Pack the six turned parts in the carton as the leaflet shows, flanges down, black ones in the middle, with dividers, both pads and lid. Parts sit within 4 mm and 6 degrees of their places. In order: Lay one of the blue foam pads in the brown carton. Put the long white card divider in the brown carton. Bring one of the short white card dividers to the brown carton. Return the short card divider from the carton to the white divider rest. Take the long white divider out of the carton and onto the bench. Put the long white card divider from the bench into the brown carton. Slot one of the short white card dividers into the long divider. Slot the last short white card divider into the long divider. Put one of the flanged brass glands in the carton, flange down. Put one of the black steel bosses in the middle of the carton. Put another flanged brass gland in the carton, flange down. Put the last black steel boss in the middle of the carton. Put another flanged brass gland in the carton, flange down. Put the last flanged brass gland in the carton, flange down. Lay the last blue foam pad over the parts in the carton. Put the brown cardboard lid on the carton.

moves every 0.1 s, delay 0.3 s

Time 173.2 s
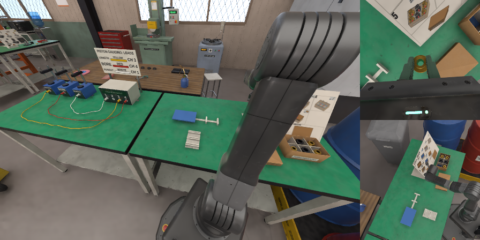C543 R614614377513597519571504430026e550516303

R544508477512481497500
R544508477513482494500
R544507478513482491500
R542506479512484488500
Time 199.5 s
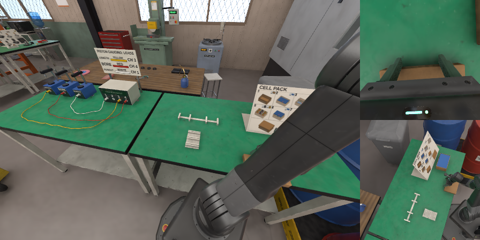C543 R609649337508592538598500480080e567517288

hold
R500496501
R501490505
R501482506
R500476504
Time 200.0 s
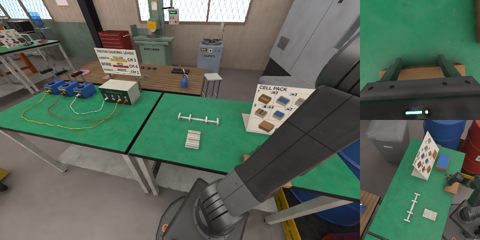C543 R609648337508592538598500480080e566517288

R500476501
R499481500
R499489499
hold
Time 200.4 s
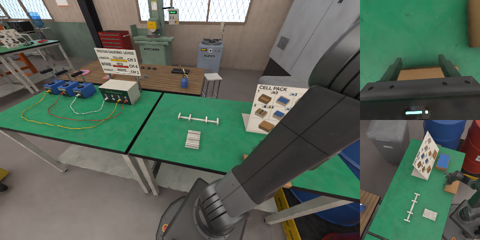C543 R610640339508592538598500480080e558514284

R500499500
hold
hold
B497502500
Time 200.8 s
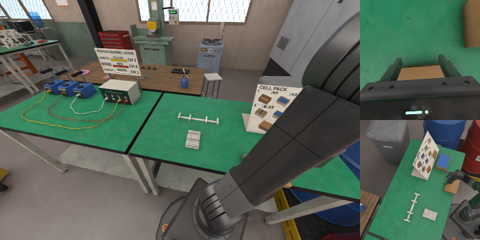C543 R610637338508592538598500480080e556514283

B487508500
B474517500
B462524500
B456527500
B456528500
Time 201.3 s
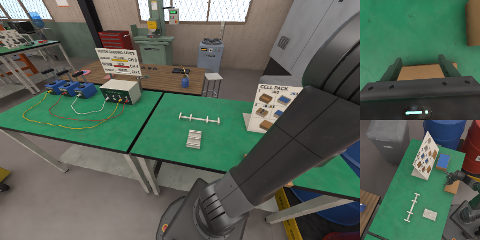C543 R609637338508592538598500480080e554514282

B461525500
B470519500
B483511500
R502501501
